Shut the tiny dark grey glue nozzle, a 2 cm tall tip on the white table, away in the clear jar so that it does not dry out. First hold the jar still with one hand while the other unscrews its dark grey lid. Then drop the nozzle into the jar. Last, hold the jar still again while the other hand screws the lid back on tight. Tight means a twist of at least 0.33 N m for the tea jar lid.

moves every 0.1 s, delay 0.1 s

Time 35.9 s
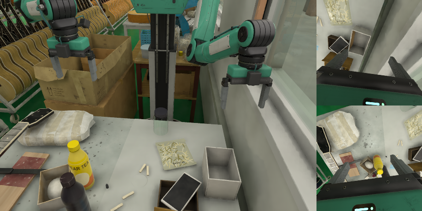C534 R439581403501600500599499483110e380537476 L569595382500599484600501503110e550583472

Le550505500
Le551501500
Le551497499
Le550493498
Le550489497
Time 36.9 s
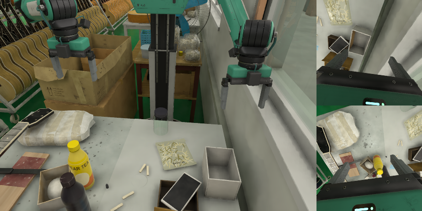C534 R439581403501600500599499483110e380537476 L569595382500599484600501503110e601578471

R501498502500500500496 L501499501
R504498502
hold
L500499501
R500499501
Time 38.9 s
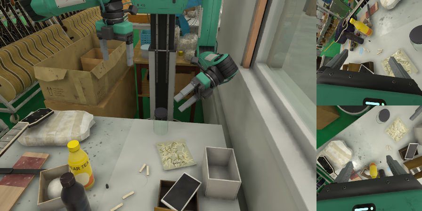C534 R473572418500600500588500453090e392534465 L521606404420548465519577561110e566602513

R537489517500510500500e521488484 L506482548521509520500
R537490517500510500500e523488484 L510477545523508519500
R537490517500509500500e523484484 L511473537524505517500
R536489516500509500500e525487485 L510471529526502514500e507501504
R532490516500509499500e525495488 L505471520528499510500e515501502
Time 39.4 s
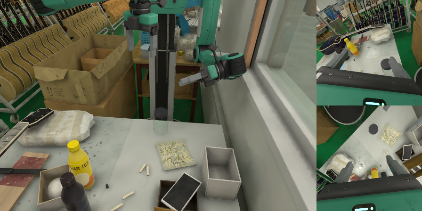C534 R493567427500600499578500438090e404527456 L525595427404526490504550586110e566603522

R527493514500507499500e521493490 L499473513528495506500e508500501
R522493511500506500500e516485491 L493477510525494503500e496500501
R517494509500505500500e514486492 L489482511521495501500e490500501
R513496507500504499500 L489487510516497500500
R510497506 L492491508510498499500
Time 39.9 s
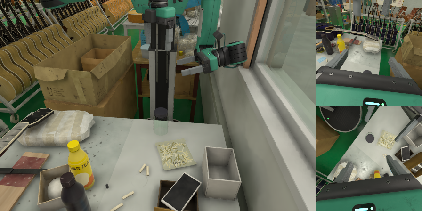C534 R505564432500600500571500429090e414521450 L524584433403523492494510599110e568604524

R505498504500501500500 L495495505505499499500
hold
R500499501
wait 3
R500499502
R500498503 L500499502
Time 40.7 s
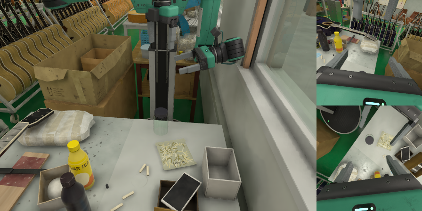C534 R508563433500600500569500428090e417521450 L521581435403524493493500600110e566604525

hold
hold
hold
R499500501
R499503501e499503500 L499503501e499503498
R500508501e500508500 L499508501e499509498
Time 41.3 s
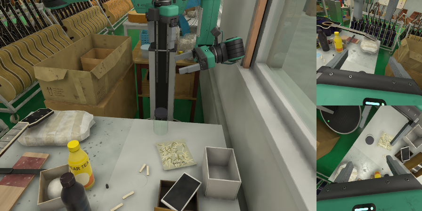C534 R507563434500600500569500428090e417521450 L522581435403524493493500600110e566604525

R500513501e500514500 L500512501e500514498
R500517501e500518500 L500516501e500518498
R499521501e500522500 L500521501e500520499
R499525502e500524501 L500525501e500521500
R500524502e500523501 L500524501e501521500
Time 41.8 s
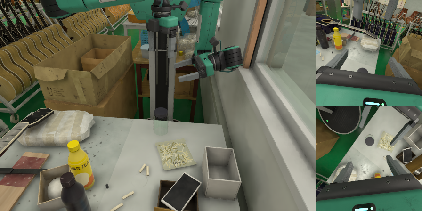C534 R507572434500600500569500428090e416528450 L521591435403524493493500600110e566611525

R500520501e500522500 L499521501e500521499
R500519501e500521500 L499519502e500521498
R499520501e500521500 L500519501e500521498
R499521501e500521500 L500520501e500521498
R500521501e500522500 L500521501e500521499
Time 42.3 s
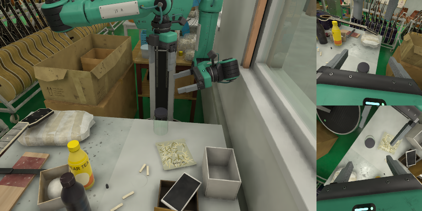C534 R507584434500600500569500428090e416540450 L521603435403524493493500600110e566623526

R500519501e500521500 L500520501e500521498
R500520502e500522500 L500520501e500521498
R500519502e500521500 L500519501e500521498
R500520501e500521500 L499520501e500521499
R499519501e500520500 L499519501e500521498
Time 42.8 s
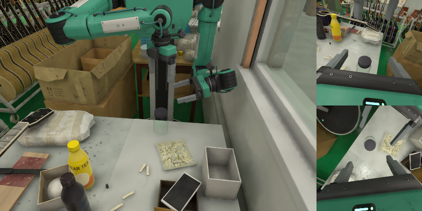C534 R508596434500600500569500428090e416552450 L522614435403524493493500600110e566634526

R499520501e500521500 L500520501e500521498
R500520501e500522500 L500520501e500521498
R500520501e500522500 L500520501e500521499
R500519501e500521500 L500519501e500521498
R500520501e500521500 L500520501e500521498
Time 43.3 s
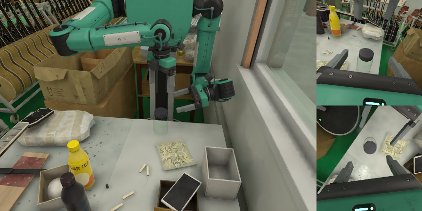C534 R508606434500600500569500428090e416563450 L521624435403524493493500600110e566645526

R500520501e500521500 L500520501e500521498
R499520501e500521500 L500520501e500521499
R499520501e500521500 L499520501e500521499
R500519502e500521500 L499519501e500521498
R500516502e500519500 L500516501e500521497
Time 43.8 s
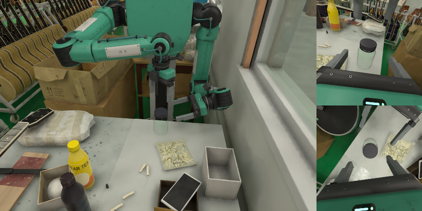C534 R507618434500600500569500428090e416574450 L521637435403524493493500600110e566656526

R500511501e500515499 L500511501e500518496
R500506501e500510500 L500506501e500511497
R500502501
hold
hold
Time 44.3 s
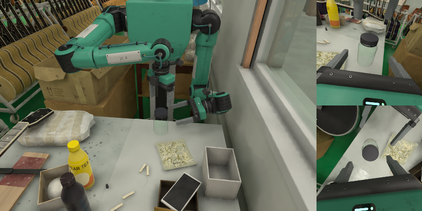C534 R507622434500600500569500428090e417581450 L521641435403524493493500600110e566664525

hold
hold
R500503501500500500503 L496503500
R500506501500500500495 L491506499500500500496
R500508500 L483511498
R500509500500500500489 L476515497500500500491
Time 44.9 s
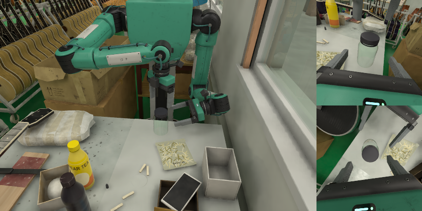C534 R508624434500600500569500428085e417581450 L519643434403524493493500600106e565664525

R501512500 L473517497
R501514500500500500497 L473515497499500500494
R501514500 L476512497
R501513501500500500497 L478509499500500500497
R501512501 L484506499
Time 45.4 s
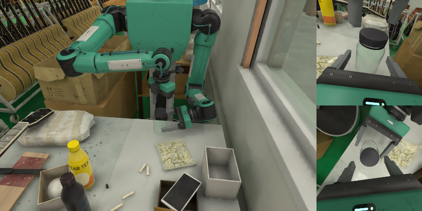C534 R508631433500600500569500428075e417585450 L505651432403524493493500600092e559663526

R500510501 L489504500500500500460
R500508501 L494502500500500500460
R500507501499500500497 L498500501500500500460
R500506501499500500507 L500500501500500500490
R500505501500500500460 L500500501500500500490
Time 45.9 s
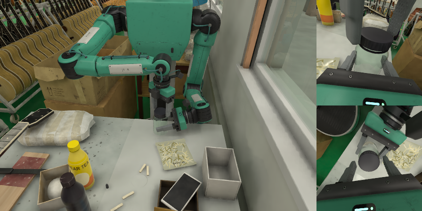C534 R508637433500600500569500428072e417588451 L501652432403524493493500600066e556663526

R500503501500500500460 L500500501500500500490
R500501500500500500460
R501500500500500499490
R500500500500500499490
R500500500500500500490
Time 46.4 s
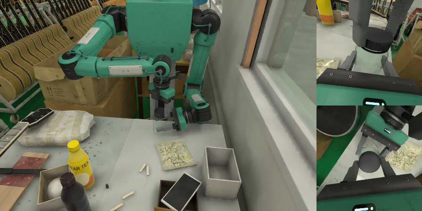C534 R508638433500600500569500428057e417589451 L501652432403524493493500600066e556663526

hold
hold
R500500500499500499500
hold
hold
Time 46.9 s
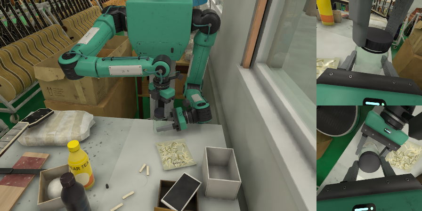C534 R508638433500600500569500428057e417589451 L501652432403524493493500600066e556663526

R501500500500496500500
R501500500500491500500
R500500501500484499500e498494499
R500500501500476499500
R501500501500466500500
R501500500500458500500
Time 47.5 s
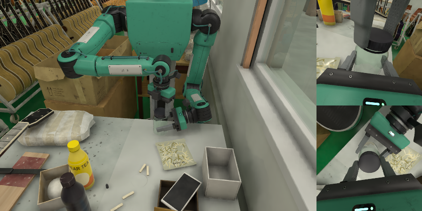C534 R508638433500600500582500443057e417587451 L501652432403524491491500600066e556663527

R501500500500451499500
R501500500500447499500 L499500502
R501499500500446500500e499489498
R501499500500446500500
R502499500500445500500
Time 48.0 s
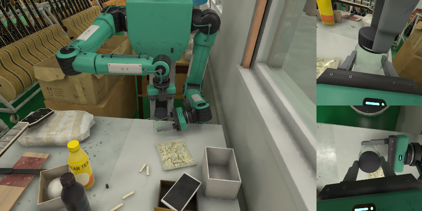C534 R508637433500600500596500527057e416583450 L501652432403523493493500600066e556663526

R502499500500445500500
R502499501500445500500e501490498
R502499501500445499500
R502499501501445499500
R502499501500446500500
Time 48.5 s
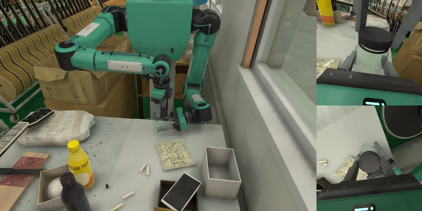C534 R508637433500600500528500596057e416578449 L501652432403523493493500600066e556663526

R502499501500446500500
R502499501500445500500e500493499
R502499502500445500500
R502499502500445500500
R502499502500445500500
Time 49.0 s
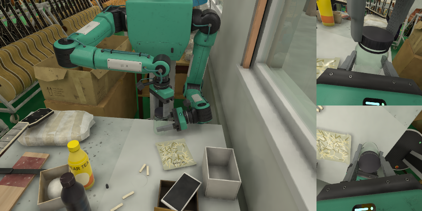C534 R508637433500600500435500576057e416574449 L501652432403523493493501600066e556663527

R501499502500445500500e501493499
R501498502500445500500
R501498502500445500500
R501498502500445500500
R501498502500447500500e502493499
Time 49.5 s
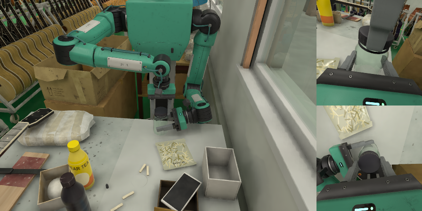C534 R508637433500600500401500485057e417572448 L501652432403523493493501600066e556663527

R501498502500453500500
R501498501500462500500
R500498501500473500500
R500498501500483500500
R500494502500491500500
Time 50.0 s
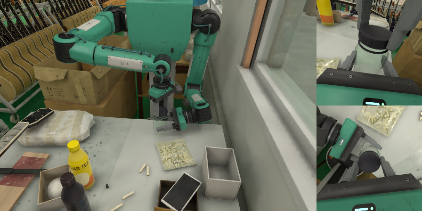C534 R508637433500600500440500420057e417569448 L501652432403524493493500600066e556663526

R500487501
R500477501
R500471501
R500476501
R500483501
